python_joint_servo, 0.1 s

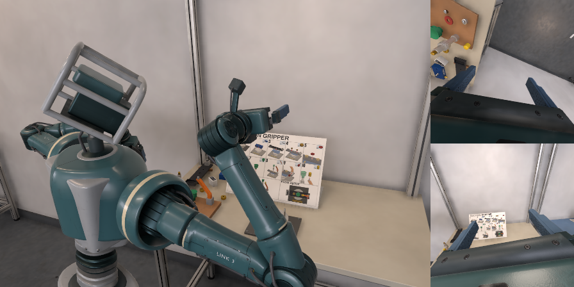R joints 44 71 38 139 -91 89 23, 310 -318 1398, 97 25 -7, 26 -94 20, 110. L joints 84 97 -79 133 -104 87 -111, 342 414 1042, 28 18 -94, -53 85 1, 110. Torso joints 436. Base. Camera -295 -778 1644, 64 66 -39, 70 -71 -6
right.servo_j([0.770, 1.241, 0.668, 2.423, -1.595, 1.549, 0.409])
right.gripper.move(0.110)
left.servo_j([1.469, 1.696, -1.371, 2.327, -1.810, 1.514, -1.944])
left.gripper.move(0.110)
torso.move(0.436)
base.move(0.000, 0.000, 0.000)

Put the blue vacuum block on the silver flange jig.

right.servo_j([0.769, 1.243, 0.665, 2.423, -1.598, 1.546, 0.410])
left.servo_j([1.468, 1.695, -1.372, 2.325, -1.810, 1.512, -1.945])
base.move(0.002, -0.003, -0.003)
